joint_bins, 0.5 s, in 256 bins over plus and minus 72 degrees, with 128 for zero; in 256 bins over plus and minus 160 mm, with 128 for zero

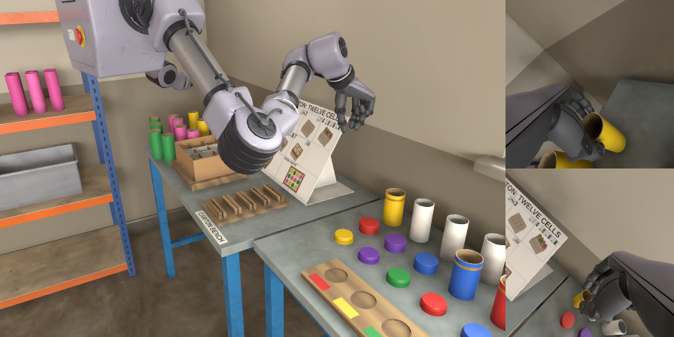R joints -6 49 132 34 -79 32, 438 -381 1074, 1 1 -100, 100 -1 1, 21, tips 15 29 124, 22 65 125, 5 65 125, -11 40 66, -27 37 60. L joints 39 22 39 -8 -51 44, 613 573 899, 0 0 -100, -64 -77 0, 52, tips 15 -13 124, 23 -79 125, 5 -80 125, -11 -40 66, -27 -38 59. Torso joints 558. Base. Camera -318 -987 1374, 54 74 -40, 80 -60 -4

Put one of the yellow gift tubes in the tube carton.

128 128 128 128 128 128 55 128 128 128 128 128 128 128 128 128 128 128 128 128 128 128 128 128 127 128 129 128 78 129 121 127 128 131 128 128 132 127 128 128 126 128 128 126 128 128 128 128
